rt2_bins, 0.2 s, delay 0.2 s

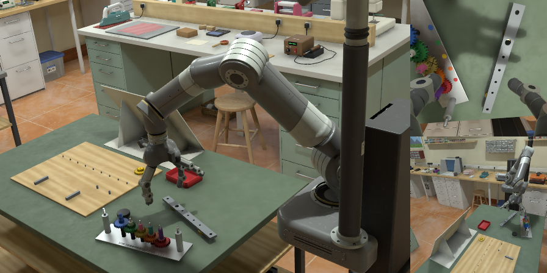R 563 184 142, 0 -2 -100, -11 -99 2, 100, tips 0 -68 176, 30 125 157, 0 55 178, -30 124 157. Base. Camera -591 1182 1042, 63 -65 -43, -74 -66 -8

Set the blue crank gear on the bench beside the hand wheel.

0 144 158 128 128 128 150 142 128 133 128 128 128 128 128 122 128 128 128 128 128 128 128
